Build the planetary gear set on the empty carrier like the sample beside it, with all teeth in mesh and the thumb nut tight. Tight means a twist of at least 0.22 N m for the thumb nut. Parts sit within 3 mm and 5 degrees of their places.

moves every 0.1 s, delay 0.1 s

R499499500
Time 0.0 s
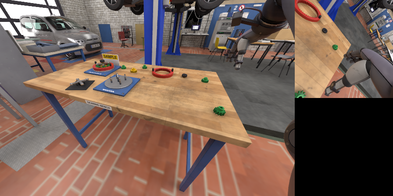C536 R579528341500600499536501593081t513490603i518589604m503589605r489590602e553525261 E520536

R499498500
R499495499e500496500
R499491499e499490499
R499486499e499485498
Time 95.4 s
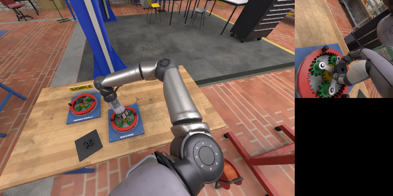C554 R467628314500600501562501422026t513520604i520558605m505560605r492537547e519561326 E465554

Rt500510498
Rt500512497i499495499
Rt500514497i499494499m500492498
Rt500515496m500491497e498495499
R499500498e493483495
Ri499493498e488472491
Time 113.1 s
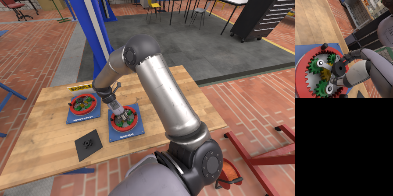C554 R466628313500600501565501424045t513511605i520568605m505568605r492534555e498535307 E465554

R500501499500501500500t500504499i500498500m500498500
R499500499500502500500t500502500i500498500m501498500
R499500499500507500500t500500499i500498500m501498500
R500499499500515500500t500507499i499494499m500495499
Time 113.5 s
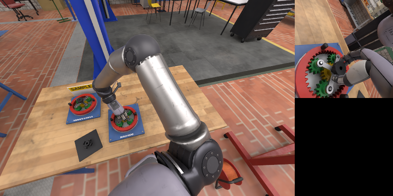C554 R466628313500600501564501423034t513516604i520563606m505563605r492534555e498535307 E465554

R501499499500530500500t501513498i499491499m500493499r500500498
R501499499501546500500t501516497i499492498m499493498
R501499499500560500500r500500497
R501499498500569500500t504516496i499491498m500494498e538486508
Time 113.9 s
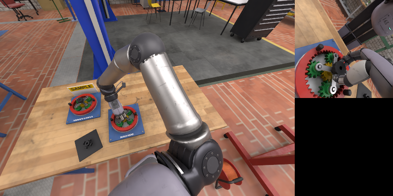C554 R466628313500600501540501408027t511518604i520559605m505558605r492534554e503534309 E465554

R501499498500574500500r500500498e541483504
R500499498500576500500t505517496m500496499r500500498e543481499
R501499498500576500500i499493498r500500498e545482496
R501499497499577501500e546484495
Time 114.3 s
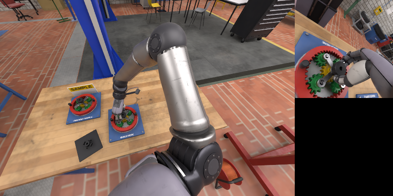C554 R466629313501600502461502408026t510518604i520557605m505556604r492534551e515530311 E465554

R500499497499577500500t506517496r500500498e547489496
R500499496499577500500
R500499496499576500500
R500499495499576499500t507518496i499494499r500501499
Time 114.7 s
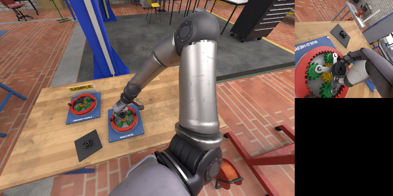C554 R466629313501600501404501471026t510517604i520557605m505556604r492534549e530526310 E465554

R501499495499576499500
R500498495500576499500
R500498495501577500500t510518496r500501499
R499498495501577501500e445510509
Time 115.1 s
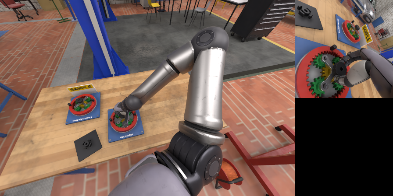C554 R466629312502600498416502555026t509518604i520557605m504557604r492535548e539535315 E465554

R498499495501576501500e436508503
R497499496501576501500e437509499
R496499496501576500500t508516496i499491498m500494498r500501499e442512496
R496499496501576499500
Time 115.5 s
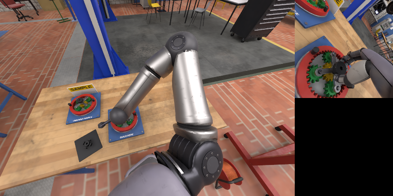C554 R466629312500600498489502599026t511520604i520559605m504558605r492535547e522538318 E465554

R496499496501576499500
R496498497501576500500
R496498498500576500500
R496499499500576500500t505515496i498489497
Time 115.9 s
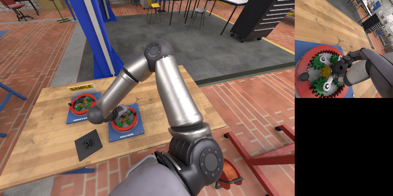C554 R466629312499600499569501572026t513520604i520560606m504558605r492536547e508543317 E465554

R497499499500576500500
R497499500500577500500
R498499500500577500500
R499499500500577500500
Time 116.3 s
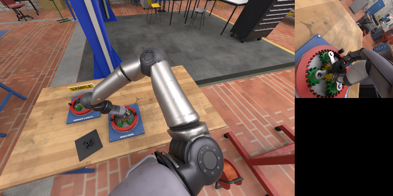C554 R466629312498600500600502494026t515520604i520560605m504557604r492536547e506548319 E465554

R500499500500577500500t502515496
R500499500499575500500
R500499500499567499500
R500498499499556500500
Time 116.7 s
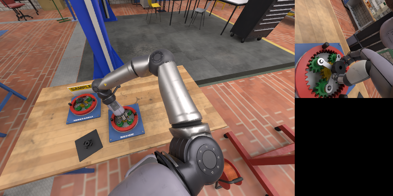C554 R466629313499600502560502420026t514519604i520559605m504556604r492536547e515551323 E465554

R501498499499536500500
R501498498500519500500
Rt503516496i499491498m501497499
hold
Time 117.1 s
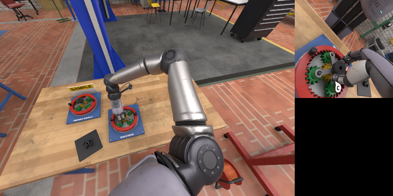C554 R466629313500600501515501401026t513519604i520558605m504556604r492536547e524551324 E465554

hold
hold
R501499498500494500500t502508498i499496499m500498499
R501499498500486500500t501500500i499500500m499500500
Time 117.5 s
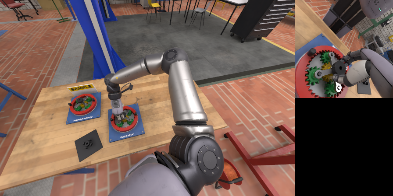C554 R466629313500600501513501401026t513519604i520558605m505556604r492536547e525551324 E465554

R501499498500474500500t500499500i500502500m500502500
R501499498500462500500t500498500i500503500m500503500
R500499499500447500500t500497500i501504500m500504500
R499499499500435500500t500493500i500508500m500509500r500499502
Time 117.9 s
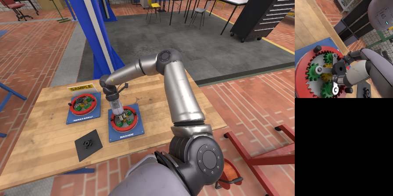C554 R466629313499600501543501409031t513515604i520560605m504558604r492536547e519552324 E465554

R499499499501428500500t499493500r500499504
R499499498501425500500t500496500i500505500m501507501r500499504
R499499499501424500500t500499500r500499505
R499498499500423499500t500501500r500499504
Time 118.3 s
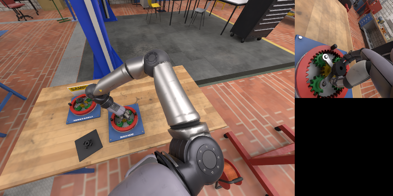C554 R466629313498600500595502469045t513509605i520568605m505567605r492535550e509551321 E465554

R499498499500423499500r500499504
R500499499500423499500r500499503
R500499498501423500500
R500499498501423500500
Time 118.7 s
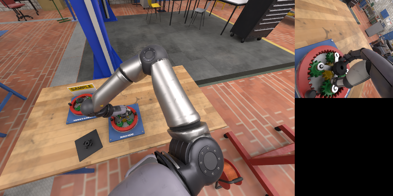C554 R466629312499600499584501554045t513510604i520568605m505568605r492534555e506546318 E465554

R500499498500423500500
R500500499500423500500
R500500499500423500500
R500499498500423500500
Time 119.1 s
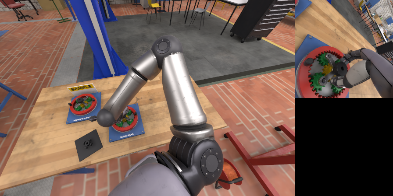C554 R466629312500600498511502599045t513510605i520568605m505568605r492533555e515539318 E465554

R500498498501423500500e569499503
R500498498501423500500e569501499
R500499498501423501500
R499500498500423501500
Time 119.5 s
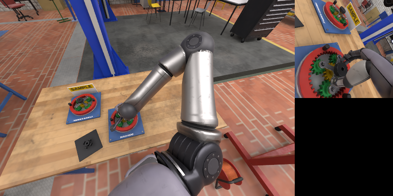C554 R467629312502600499430502571045t513510605i520568605m505568605r492533555e535538318 E465554

R499499499500424501500
R498497501500425502500
R498496503500425502500
R500497503500425501500
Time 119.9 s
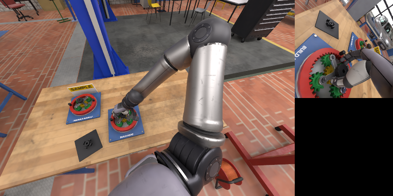C554 R466629312501600500400501492045t513510605i520568605m505568605r492533555e537529312 E465554

R502499501500424499500
R502500500500423498500e450513501
R502500499500423498500e451518502
R500500499500423498500e453519500
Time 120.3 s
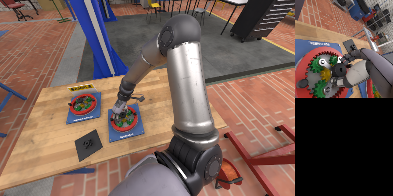C554 R466629313500600502443501418045t513510605i520568605m505568605r492533555e519526309 E465554

R500499499500424499500e455518497
R500499499499425499500e458516492
R500498499499432499500e465512490
R500499499500443499500e478510495
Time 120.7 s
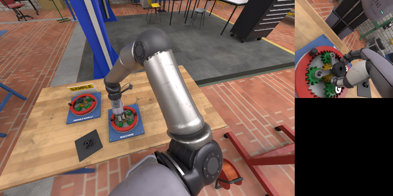C554 R466629313499600501527501404045t513510605i520568605m505568605r492533555e504532309 E465554

R499499499500463499500e490507499
R499499499500481500500
R500499499500493500500
hold
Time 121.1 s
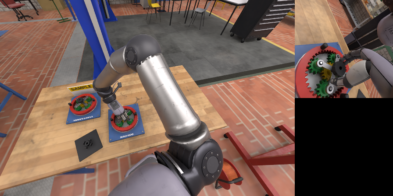C554 R466629313499600500564501423045t513510605i520568605m505568605r492533555e499535308 E465554

hold
hold
R500500499t500508500i500492500m500492500
Rt500502500i500499500m500498500
Rt500507499i500497499m500496499r500500499
